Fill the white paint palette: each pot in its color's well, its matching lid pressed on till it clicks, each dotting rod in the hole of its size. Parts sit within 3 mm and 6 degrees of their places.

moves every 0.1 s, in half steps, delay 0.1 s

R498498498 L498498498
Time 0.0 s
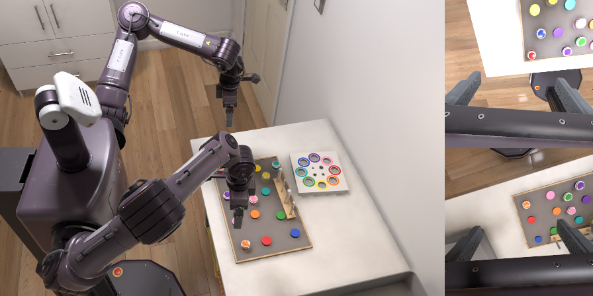C551 R516750393500600500495500600110e474652331 L509757494500600500505500400110e436671503

R497492496 L498492498
R497480496e503484504 L497478496e506480497
R497464496e503468504 L497462496e506464499
R498456498e503460506 L497456496e506458499
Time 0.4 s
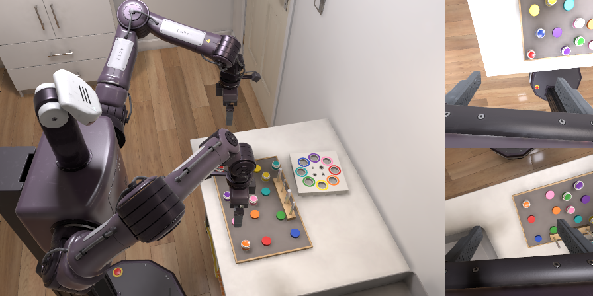C551 R516747393500600500495500600110e474650331 L509754494500600500505500400110e436669503

R498462498e505464505 L495462497e506460499
R498474498e507474505 L496474499e506470499
hold
hold
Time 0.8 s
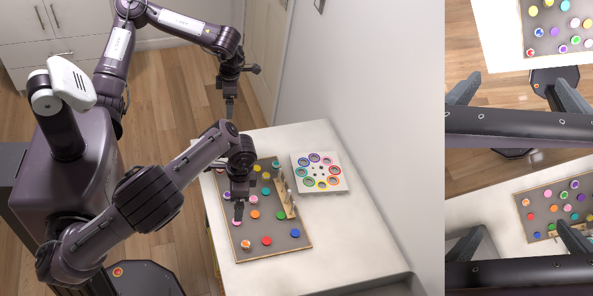C551 R516740393500600500495500600110e474642331 L509747494500600500505500400110e436661503

hold
hold
hold
L497496496 B500500501
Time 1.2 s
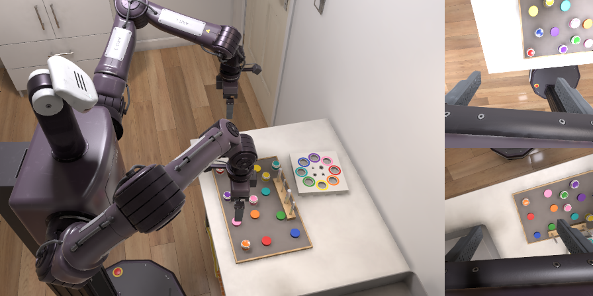C551 R516740393500600500495500600110e474642331 L509747495500600500505500400110e436661503

B502502506
B505506515
B509509524
B512512532
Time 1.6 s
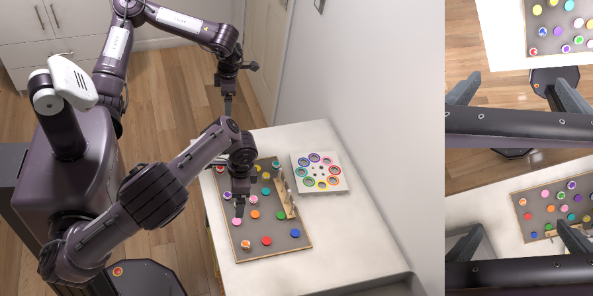C551 R517740397500600500492500600110e476642334 L507746498500600500508500400110e435661505

B514516540
B517519547
B519521554
B521524560
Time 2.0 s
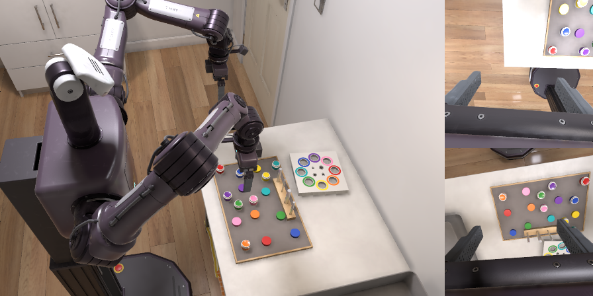C551 R520740420500600500479500598110e487642350 L498747519500600500521500402110e426661515

B522526566
B524528571
B525530574
B526531577
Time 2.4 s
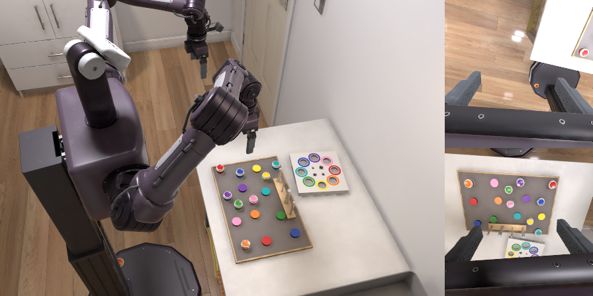C551 R519740456500600500459500591110e501642379 L476747548500600500541500409110e408661528

B526531579
B527532580
B527532580
B527532580
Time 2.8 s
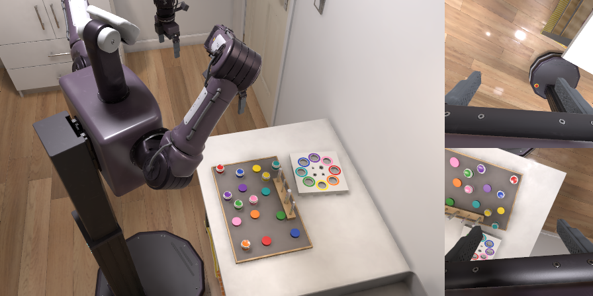C551 R509740497500600500438500579110e510642417 L445747576500600500562500421110e383661540

B526531579
B525530576
B524529572
B523527567
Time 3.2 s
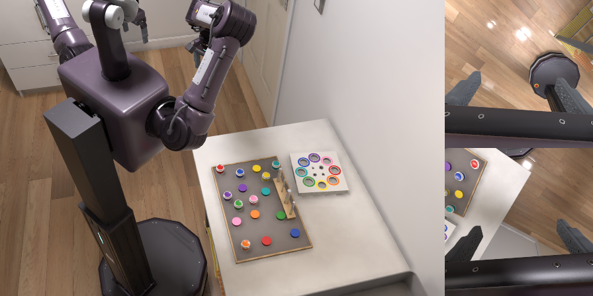C551 R489740533500600500421500562110e509642456 L408747594500600499579500438110e356661544

B521524562
B519522556
B517520550
B515516543
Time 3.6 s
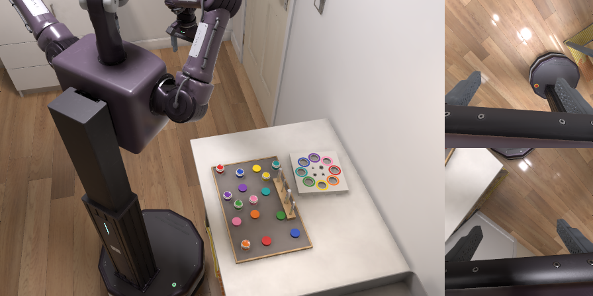C551 R468740557500600500411500546110e501642487 L377747602500600500589500454110e334661544

B512513535
B510510527
B507507518
B503504509
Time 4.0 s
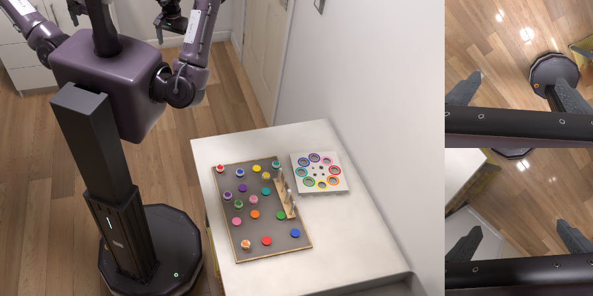C551 R455740568500600500407500537110e495642503 L360747604500600500593500463110e322661541

hold
hold
hold
hold
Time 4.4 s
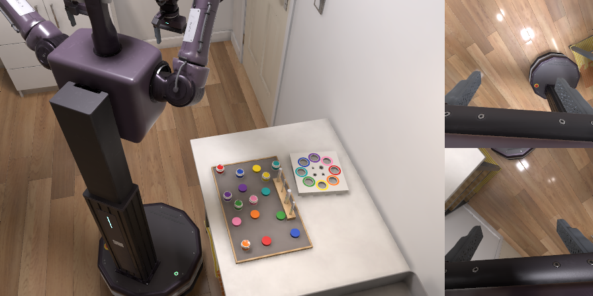C551 R454740569500600500407500536110e493642506 L358747604500600500593500464110e320661541

hold
R507510489500502500460
R519520475500508500460
R532530457500516500460
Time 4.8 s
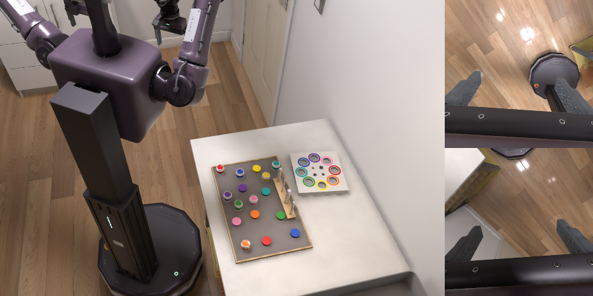C551 R454742568500600500407500538110e494642506 L358747604500600499593500464110e321661541

R543538446500522500460
R548546439500528500460
R548550439500534500467
R546552439500536500500
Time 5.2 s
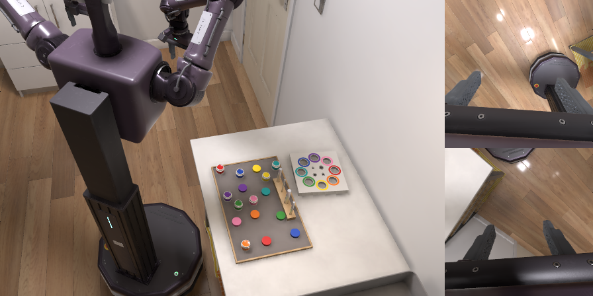C551 R464751556500600500416500555069e504644503 L358747604500600500593500464110e320661541

R544552439500536500500
R544552439500538500500
R544550439500538500500
R546550439500536500500e563546485
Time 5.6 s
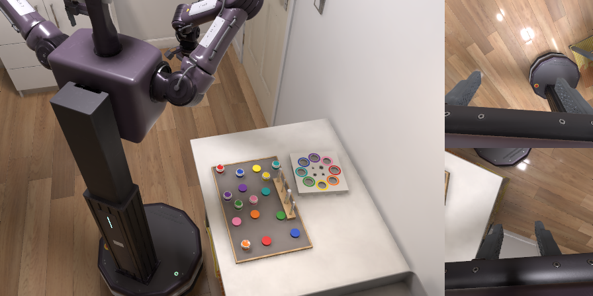C551 R473763543500600500435500576046e516649499 L358747604500600500593500464110e320661541

R548548437500536500500e580570481
R547546435500536500500e585584470
R547544435500536500500e579588459
R546544437500538500500e571592448
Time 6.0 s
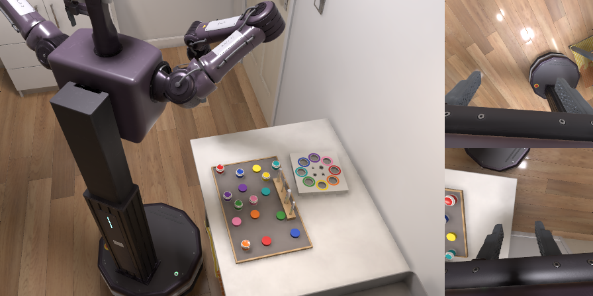C551 R483774530499600500459500591046e533663494 L358747604500600500593500464110e320661541

R546544437500538498500e562590439
R546544437500536498500e549574431
R546542439500536500500e535566420
R544542437500536500500e528562411
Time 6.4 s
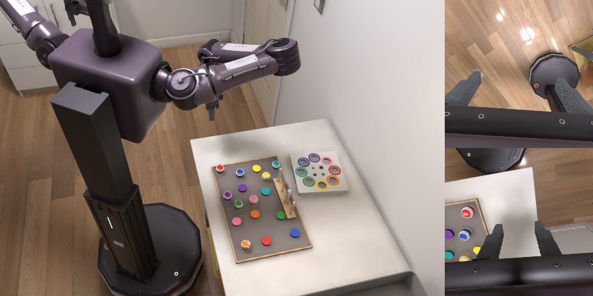C551 R493784516499600500486500599046e547682479 L358747604500600500593500464110e320661541

R544540437500536498500e521560404
R544538439500536498500
R544536439500538500500
R542534442500538500500
